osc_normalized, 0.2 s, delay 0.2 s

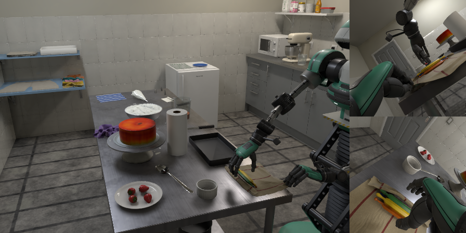R 616 5 892, 3 0 -100, 100 5 3, 80, tips 15 -1 124, 21 94 126, 4 94 125, -12 95 121, -27 93 108. L 460 110 864, 80 -16 -58, -57 11 -82, 0, tips 14 -45 124, 21 -51 126, 3 -50 126, -12 -47 122, -28 -49 109. Base. Camera 1301 1046 1594, -31 -89 -34, -94 33 -1

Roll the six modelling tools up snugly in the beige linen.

[-0.092, -0.071, 0.037, 0.011, -0.155, 0.010, -0.67, 0.000, 0.000, 0.000, 0.000, 0.000, 0.000, 0.000, 0.000, 0.000, 0.000, 0.000, 0.000, 0.000, 0.000, 0.000, 0.000, 0.000, 0.000, 0.000, 0.000, 0.000, 1.00, 0.000, 0.000, 0.000, 0.000, 0.000, 0.000, 0.000, 0.000, 0.000, 0.000, 0.000, 0.000, 0.000, 0.000, 0.000, 0.000, 0.000, 0.000]
